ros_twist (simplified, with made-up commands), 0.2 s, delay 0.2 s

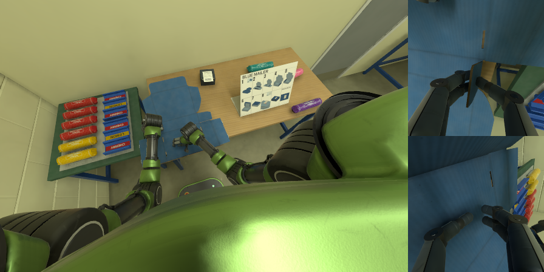R 447 58 24, 18 66 -73, 19 71 68, 15, tips 0 -14 143, 12 18 147, -12 18 147. L 571 151 80, 34 -19 -92, 5 98 -18, 0, tips 0 6 142, 12 -8 145, -12 -8 144. Base. Camera 86 -18 893, 39 -12 -91, -30 -95 0

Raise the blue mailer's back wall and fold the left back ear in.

right_twist: {linear: {x: 0.000, y: 0.000, z: 0.000}, angular: {x: 0.00, y: 0.00, z: 0.00}}
right_gripper: {position: 0.053}
right_thumb: {thumb_x: 0.000, thumb_y: 0.000, thumb_z: 0.000}
right_index: {index_x: 0.000, index_y: 0.000, index_z: 0.000}
right_middle: {middle_x: 0.000, middle_y: 0.000, middle_z: 0.000}
left_twist: {linear: {x: -0.072, y: -0.002, z: -0.043}, angular: {x: -0.06, y: -0.07, z: 0.00}}
left_gripper: {position: 0.000}
left_thumb: {thumb_x: 0.000, thumb_y: 0.000, thumb_z: 0.000}
left_index: {index_x: 0.000, index_y: 0.000, index_z: 0.000}
left_middle: {middle_x: 0.000, middle_y: 0.000, middle_z: 0.000}
cmd_vel: {linear: {x: 0.000, y: 0.000}, angular: {z: 0.00}}
